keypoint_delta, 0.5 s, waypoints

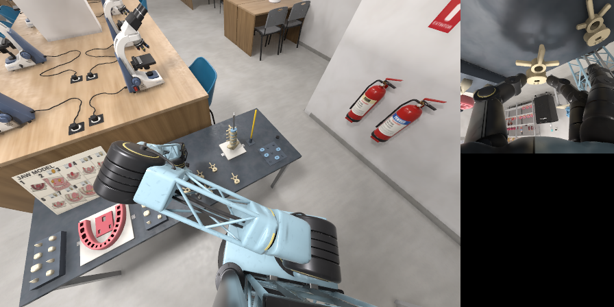R -272 907 308, 4 85 -53, 98 -14 -15, 37, tips 0 -32 175, 30 102 173, 0 29 177, -30 104 172. Camera 998, 0 84 54, 100 0 0

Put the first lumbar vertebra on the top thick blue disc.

R513477518521497497493502505t500513496i500496503m500482494r500495503
